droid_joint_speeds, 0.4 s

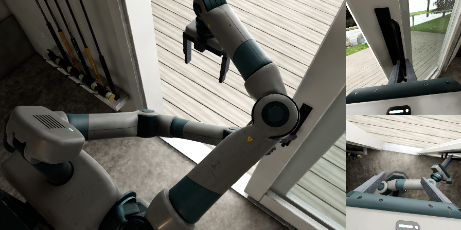R joints 115 19 -87 84 -67 103 -111, 599 -51 1216, 0 0 -100, 0 -100 0, 128. L joints 54 -19 -67 68 -3 -50 48, 705 -390 969, 74 -58 -34, -61 -79 0, 16. Torso joints 699. Camera 37 -402 2007, 38 35 -85, 62 -78 -4

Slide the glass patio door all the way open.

[0.00, -0.02, 0.00, -0.01, 0.00, 0.00, 0.01, 0.00, -0.10, 0.18, -0.01, 0.50, 0.00, -0.29, -0.04, 0.47, 0.000]
